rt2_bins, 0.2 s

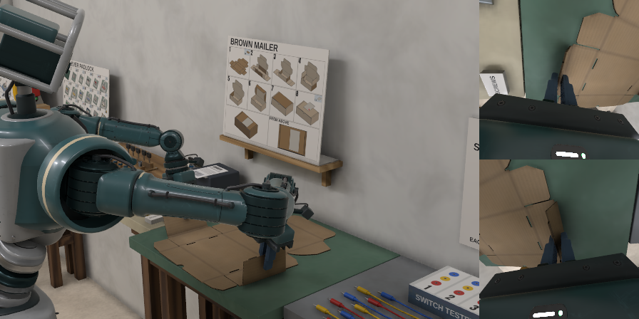R 486 -194 44, 2 25 -97, -7 -97 -25, 9. L 513 182 46, -1 -26 -97, -6 -96 26, 8. Base. Camera -481 -1338 768, 59 75 -30, 78 -62 -2

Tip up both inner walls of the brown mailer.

0 128 130 119 128 127 128 236 128 126 119 128 128 128 236 128 128 128
